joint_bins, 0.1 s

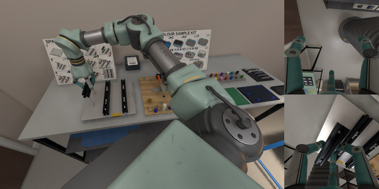R joints 103 22 -108 77 -103 92 -32, 590 -123 133, 3 4 -100, -56 -82 -5, 26, tips 0 -28 147, 13 12 143, -11 12 143. L joints -2 127 24 125 -79 100 -79, 307 334 323, 0 0 -100, 0 -100 0, 142, tips 0 82 147, 71 -41 147, -71 -41 147. Torso joints 379. Base. Head -43 49. Camera 83 -51 551, 48 -45 -75, -68 -74 0

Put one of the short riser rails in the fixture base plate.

128 128 128 128 128 128 128 20 128 128 128 128 128 128 128 128 128 128 128 128 128 128 128 128 255 128 128 128 128 128 128 128 128 128 128 128 128 128 128 128
